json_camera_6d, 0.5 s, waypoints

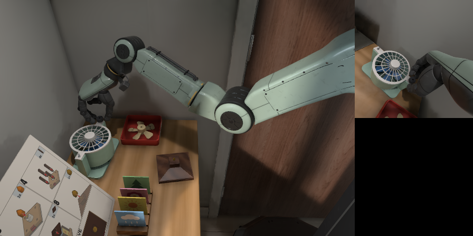R -257 -4 867, -1 76 66, -100 2 -3, 27, tips 20 33 149, 31 79 150, 8 79 150, -13 49 79. Base. Camera 1426, 0 -76 -65
{"arm": {"position": [-0.257, -0.004, 0.867], "rotation": [0.039, 0.655, -0.754, -0.999, 0.021, -0.034], "gripper": 0.027, "thumb": [0.020, 0.033, 0.149], "index": [0.031, 0.079, 0.150], "middle": [0.008, 0.079, 0.150], "ring": [-0.013, 0.049, 0.079]}, "base": [0.000, 0.000, 0.000]}

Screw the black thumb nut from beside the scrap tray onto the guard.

{"arm": {"position": [-0.258, -0.005, 0.867], "rotation": [0.203, 0.634, -0.746, -0.979, 0.137, -0.150], "gripper": 0.027, "thumb": [0.020, 0.034, 0.149], "index": [0.031, 0.078, 0.150], "middle": [0.008, 0.079, 0.150], "ring": [-0.013, 0.049, 0.080]}, "base": [0.000, 0.000, 0.000]}
